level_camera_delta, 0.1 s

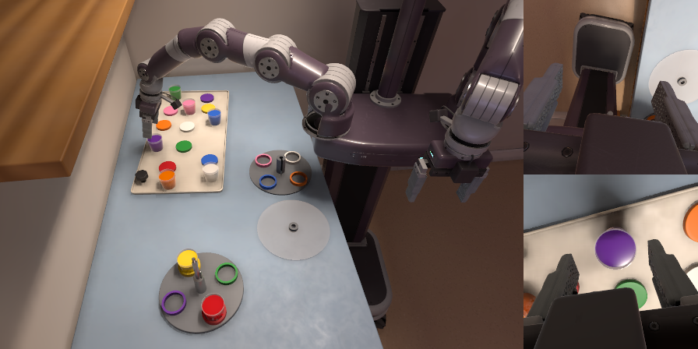R -387 749 960, -23 97 0, 4 1 100, 73. L 356 530 463, 0 100 0, -100 0 1, 94. Base. Camera 853, 0 72 70, 100 0 0

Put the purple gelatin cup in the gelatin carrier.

R498506504501501501500 L500500500 B500500500
